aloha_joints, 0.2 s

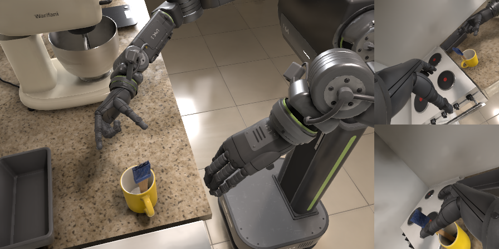R joints 71 11 -79 68 -60 16 -145, 601 177 211, -26 95 -19, 97 25 -7, 61, tips 13 -11 103, 13 89 104, 5 37 62, -9 34 56, -18 33 50. L joints 27 103 -8 125 90 -68 35, 422 369 298, 0 0 -100, -100 0 0, 81, tips 13 10 103, 18 -89 104, 3 -90 105, -11 -90 102, -24 -88 86. Torso joints 799. Camera 568 616 728, -15 -64 -76, -97 24 0
[0.474, 1.790, -0.135, 2.175, 1.577, -1.194, 0.607, 1.00, 0.013, 0.010, 0.103, 0.018, -0.089, 0.104, 0.003, -0.090, 0.105, -0.011, -0.090, 0.102, -0.024, -0.088, 0.086, 1.243, 0.194, -1.387, 1.186, -1.040, 0.278, -2.533, 0.76, 0.013, -0.011, 0.103, 0.013, 0.089, 0.104, 0.005, 0.037, 0.062, -0.009, 0.034, 0.056, -0.018, 0.033, 0.050, 0.799]

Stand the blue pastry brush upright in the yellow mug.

done
